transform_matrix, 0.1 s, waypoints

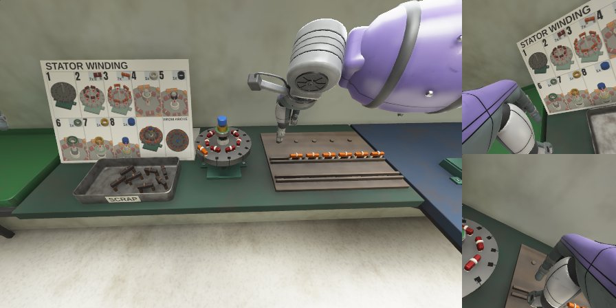R 572 -145 129, 1 -1 -100, 97 -25 1, 10, tips 15 29 125, 15 64 126, 7 43 72, -10 40 66. L 495 418 204, 0 0 -100, -91 -42 0, 21, tips 15 -22 124, 15 -71 125, 6 -43 74, -10 -40 66. Base. Head -3 41. Camera 202 -4 385, 75 -3 -66, -4 -100 0
right matrix: 0.253 0.967 0.011 0.572 0.967 -0.253 -0.007 -0.145 -0.004 0.013 -1.000 0.129; gripper: 0.010; thumb: 0.015 0.029 0.125; index: 0.015 0.064 0.126; middle: 0.007 0.043 0.072; ring: -0.010 0.040 0.066
left matrix: 0.423 -0.906 0.000 0.495 -0.906 -0.423 -0.004 0.418 0.004 0.002 -1.000 0.204; gripper: 0.021; thumb: 0.015 -0.022 0.124; index: 0.015 -0.071 0.125; middle: 0.006 -0.043 0.074; ring: -0.010 -0.040 0.066
base: 0.000 0.000 0.000
head: -0.044 0.716

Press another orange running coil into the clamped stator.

right matrix: 0.090 0.996 0.004 0.588 0.996 -0.090 -0.005 -0.197 -0.005 0.004 -1.000 0.098; gripper: 0.009; middle: 0.006 0.043 0.073; ring: -0.010 0.040 0.065
left matrix: 0.433 -0.901 0.002 0.495 -0.901 -0.433 -0.003 0.418 0.004 0.000 -1.000 0.204; gripper: 0.020; middle: 0.006 -0.044 0.073; ring: -0.010 -0.041 0.065
base: 0.000 0.000 0.001
head: -0.057 0.723
